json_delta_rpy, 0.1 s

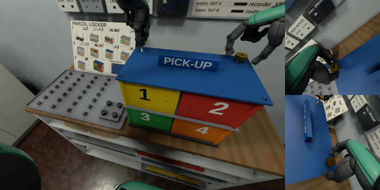R 514 -165 293, 0 0 -100, 58 81 0, 50, tips 15 14 124, 24 79 126, 6 79 125, -10 40 66, -21 39 60. L 518 135 311, 0 0 -100, -100 1 0, 22, tips 15 -28 124, 23 -65 125, 6 -64 125, -10 -43 56, -22 -42 51. Base. Head 15 40. Camera 144 23 477, 64 20 -74, 26 -96 -4

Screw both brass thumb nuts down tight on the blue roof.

{"right": {"grip": 0.53}, "left": {"position": {"x": 0.2, "y": -0.1, "z": -2.2}, "grip": 0.07}}
